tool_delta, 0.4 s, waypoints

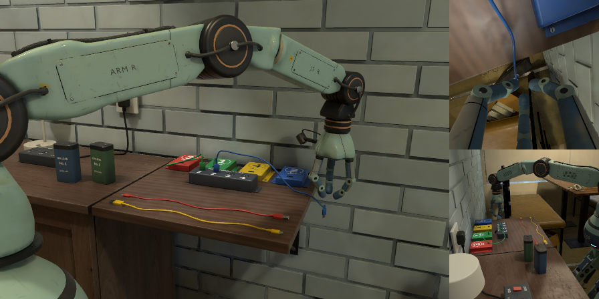R 258 339 878, -3 100 1, 95 2 32, 19, tips 0 -18 147, 15 9 146, -15 9 147. Base. Camera 1159, 0 26 97, 100 -1 0

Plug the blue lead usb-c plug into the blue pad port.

R496492499498499551499i501500500m499500500
